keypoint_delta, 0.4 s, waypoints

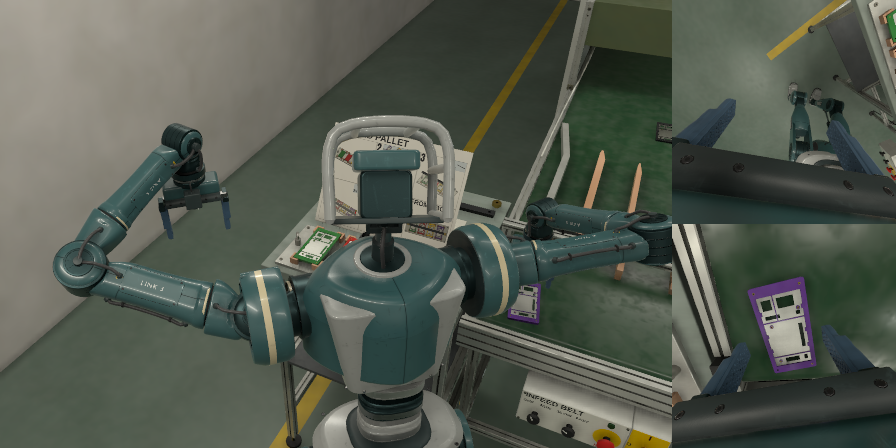R 473 1054 1147, 1 100 -1, 96 -1 -28, 87. L -305 790 1034, 1 100 -1, 96 0 27, 110. Base. Camera 1121, -1 60 80, 100 1 0

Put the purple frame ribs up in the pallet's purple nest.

R496554487501500501500500499 L500500500
